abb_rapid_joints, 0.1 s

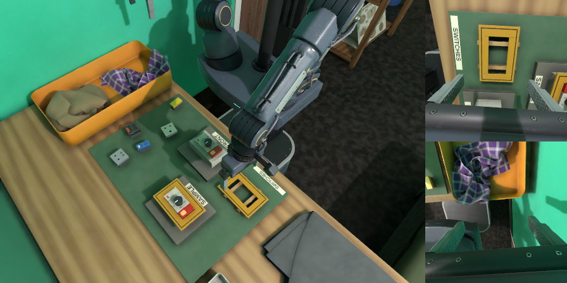R joints -8 -16 -12 107 -23 87 -3, 282 -340 270, 0 0 -100, 0 -100 0, 110. L joints -11 20 -25 103 -13 55 81, 428 308 117, 0 -1 -100, 100 -6 0, 110. Torso joints 429. Base. Camera 745 537 866, -37 -40 -84, -74 67 0
T_ROB_R: MoveAbsJ [-8.2,-15.7,-12.3,107.5,-23.4,86.8,-2.6], vmax, fine, tool0;
T_ROB_R: g_MoveTo 110.0;
T_ROB_L: MoveAbsJ [-11.5,19.5,-25.3,103.2,-13.2,55.5,81.4], vmax, fine, tool0;
T_ROB_L: g_MoveTo 110.0;
Set_torso [429.2];
Set_base [0.0,0.0,0.0];

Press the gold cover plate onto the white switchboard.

T_ROB_L: MoveAbsJ [-7.5,22.5,-26.3,102.8,-11.9,51.6,79.1], vmax, fine, tool0;
Set_base [-0.1,-0.1,0.0];
